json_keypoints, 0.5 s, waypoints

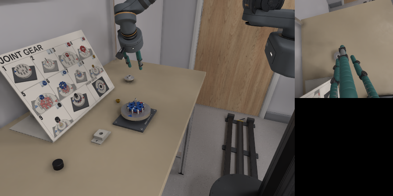R 695 -21 107, 10 -55 -83, -85 -48 21, 50. Base. Camera 298 858 464, 31 -81 -50, -93 -37 2
{"arm": {"points": [682.2, 44.6, 206.9, 724.5, -4.8, 100.2, 665.1, -37.9, 114.7]}, "base": [0.0, 0.0, 0.000]}

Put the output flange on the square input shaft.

{"arm": {"points": [691.2, 51.6, 177.2, 736.5, -6.0, 76.0, 678.6, -40.3, 93.5]}, "base": [0.0, 0.1, 0.000]}
